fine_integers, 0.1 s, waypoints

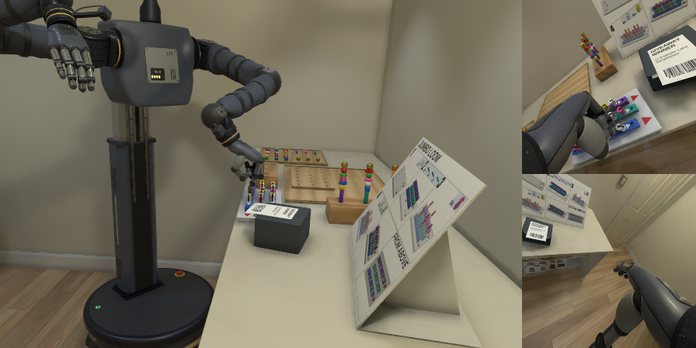R 416 -401 350, 0 0 -100, 98 -18 0, 96, tips 15 -30 113, 21 123 113, 4 124 114, -13 124 110, -29 118 91. L 546 6 80, 0 0 -100, -68 -73 0, 0, tips 21 -44 81, 17 -49 125, 6 -44 75, -10 -40 66, -22 -38 60. Base. Camera 1311 -761 410, -66 70 -26, 72 69 4
41595,-40052,35031,24095,20143,-33,9600,1489,-2991,11271,2128,12294,11327,421,12397,11442,-1259,12411,11004,-2893,11840,9105,54632,626,8038,29207,-11488,90,0,2141,-4442,8069,1692,-4936,12495,626,-4360,7457,-1002,-4004,6576,-2219,-3836,5972,0,0,0

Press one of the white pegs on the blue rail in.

41532,-40034,35177,24143,20179,20,9600,1431,-3108,11150,2130,12341,11281,425,12346,11422,-1253,12393,11052,-2922,11958,8977,53201,2111,8295,29215,-11482,38,0,2237,-4457,8118,1709,-4846,12555,646,-4364,7518,-1004,-4005,6567,-2213,-3838,5964,-2,3,-4
